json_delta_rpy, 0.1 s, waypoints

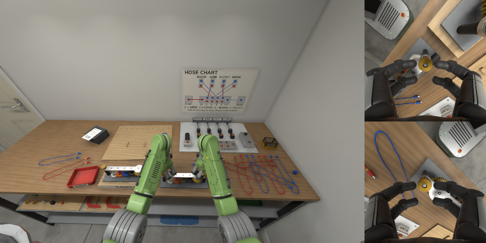R 500 -100 86, 0 0 -100, -68 73 0, 31, tips 19 -23 131, 18 23 131, -18 22 130, -18 -23 130. L 496 109 85, 0 0 -100, 74 68 0, 31, tips 19 23 131, 18 -23 131, -18 -23 130, -18 23 130. Base. Camera 119 3 772, 77 3 -63, 3 -100 0

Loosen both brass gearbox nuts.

{"right": {"position": {"x": 4.5, "y": -13.9, "z": 0.0}, "rotation": {"roll": 0.0, "pitch": 0.1, "yaw": -41.5}, "thumb": {"thumb_x": 0.0, "thumb_y": -0.3, "thumb_z": 0.0}, "index": {"index_x": 0.0, "index_y": 0.5, "index_z": -0.2}, "middle": {"middle_x": 0.0, "middle_y": 0.2, "middle_z": 0.1}, "ring": {"ring_x": 0.0, "ring_y": 0.7, "ring_z": -0.4}}, "left": {"position": {"x": -11.8, "y": -6.4, "z": 0.0}, "rotation": {"roll": 0.0, "pitch": 0.0, "yaw": -41.5}, "thumb": {"thumb_x": 0.0, "thumb_y": 0.6, "thumb_z": 0.0}, "index": {"index_x": 0.0, "index_y": -0.1, "index_z": 0.0}, "middle": {"middle_x": 0.0, "middle_y": 0.4, "middle_z": 0.0}, "ring": {"ring_x": 0.0, "ring_y": -1.3, "ring_z": -0.1}}, "base": {"forward": -0.3, "left": 0.0, "turn_left": 0.0}}
